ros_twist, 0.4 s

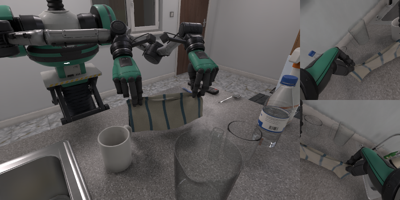R 571 70 1040, 16 0 -99, 92 -35 15, 0, tips 15 37 125, 24 47 125, 6 48 125, -10 43 56, -22 42 51. L 640 253 1040, 12 -12 -99, -93 33 -15, 0, tips 14 -37 125, 24 -48 125, 6 -49 125, -10 -43 56, -22 -42 51. Camera 944 -139 1282, -72 50 -49, 58 82 -2

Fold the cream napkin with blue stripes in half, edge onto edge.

right_twist: {linear: {x: 0.000, y: 0.000, z: 0.000}, angular: {x: 0.00, y: 0.00, z: 0.00}}
right_gripper: {position: 0.000}
right_thumb: {thumb_x: 0.000, thumb_y: 0.000, thumb_z: 0.000}
right_index: {index_x: 0.000, index_y: 0.000, index_z: 0.000}
right_middle: {middle_x: 0.000, middle_y: 0.000, middle_z: 0.000}
right_ring: {ring_x: 0.000, ring_y: 0.000, ring_z: 0.000}
right_little: {little_x: 0.000, little_y: 0.000, little_z: 0.000}
left_twist: {linear: {x: 0.000, y: 0.000, z: 0.000}, angular: {x: 0.00, y: 0.00, z: 0.00}}
left_gripper: {position: 0.000}
left_thumb: {thumb_x: 0.000, thumb_y: 0.000, thumb_z: 0.000}
left_index: {index_x: 0.000, index_y: 0.000, index_z: 0.000}
left_middle: {middle_x: 0.000, middle_y: 0.000, middle_z: 0.000}
left_ring: {ring_x: 0.000, ring_y: 0.000, ring_z: 0.000}
left_little: {little_x: 0.000, little_y: 0.000, little_z: 0.000}
